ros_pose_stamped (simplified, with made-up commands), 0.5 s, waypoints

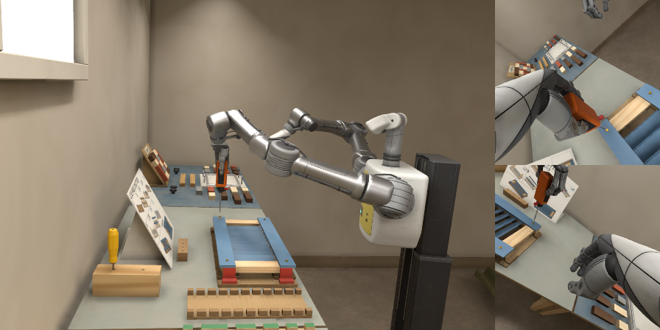R 493 -401 1136, 0 0 -100, 98 21 0, 18, tips 16 34 134, 26 68 135, 7 68 135, -11 43 71. L 704 -121 1116, -2 4 -100, -3 100 4, 36, tips 14 -24 134, 26 -75 135, 7 -76 135, -10 -73 131. Base. Camera 484 1606 1475, 7 -98 -18, -99 -8 6
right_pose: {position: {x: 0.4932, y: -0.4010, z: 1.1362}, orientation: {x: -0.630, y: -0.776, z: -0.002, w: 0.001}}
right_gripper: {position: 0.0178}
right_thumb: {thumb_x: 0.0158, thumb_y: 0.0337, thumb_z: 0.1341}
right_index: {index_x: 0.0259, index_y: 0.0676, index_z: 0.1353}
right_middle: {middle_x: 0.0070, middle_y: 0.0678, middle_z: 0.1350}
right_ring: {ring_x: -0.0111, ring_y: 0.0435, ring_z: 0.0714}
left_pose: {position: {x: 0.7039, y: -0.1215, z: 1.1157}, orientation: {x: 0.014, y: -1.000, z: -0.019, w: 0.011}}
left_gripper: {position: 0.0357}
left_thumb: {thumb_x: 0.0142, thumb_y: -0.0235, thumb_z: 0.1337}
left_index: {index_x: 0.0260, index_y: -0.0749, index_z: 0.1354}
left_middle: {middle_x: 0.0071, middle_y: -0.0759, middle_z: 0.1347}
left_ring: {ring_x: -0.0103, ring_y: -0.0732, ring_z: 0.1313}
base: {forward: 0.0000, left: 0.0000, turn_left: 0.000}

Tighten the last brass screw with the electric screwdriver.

right_pose: {position: {x: 0.4931, y: -0.4003, z: 1.1365}, orientation: {x: -0.630, y: -0.776, z: -0.002, w: 0.001}}
right_gripper: {position: 0.0183}
right_thumb: {thumb_x: 0.0156, thumb_y: 0.0337, thumb_z: 0.1348}
right_index: {index_x: 0.0260, index_y: 0.0684, index_z: 0.1353}
right_middle: {middle_x: 0.0070, middle_y: 0.0680, middle_z: 0.1350}
right_ring: {ring_x: -0.0111, ring_y: 0.0435, ring_z: 0.0715}
left_pose: {position: {x: 0.7003, y: -0.1193, z: 1.0979}, orientation: {x: 0.016, y: -1.000, z: -0.015, w: 0.011}}
left_gripper: {position: 0.0208}
left_thumb: {thumb_x: 0.0143, thumb_y: -0.0642, thumb_z: 0.1184}
left_index: {index_x: 0.0220, index_y: -0.0519, index_z: 0.1274}
left_middle: {middle_x: 0.0060, middle_y: -0.0631, middle_z: 0.1307}
left_ring: {ring_x: -0.0100, ring_y: -0.0675, ring_z: 0.1300}
base: {forward: 0.0000, left: 0.0002, turn_left: 0.000}
